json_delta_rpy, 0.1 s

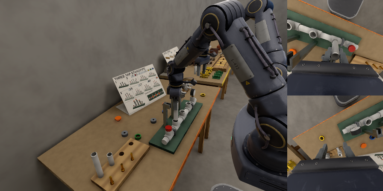R 444 -422 241, 0 0 -100, 36 93 0, 52. L 464 -8 184, 0 1 -100, -25 97 1, 24. Base. Camera 182 667 628, 53 -72 -45, -83 -55 -9

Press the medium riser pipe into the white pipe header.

{"left": {"position": {"x": 0.7, "y": 0.8, "z": -1.1}, "rotation": {"roll": -0.4, "pitch": 0.3, "yaw": 0.0}, "grip": 0.13}}
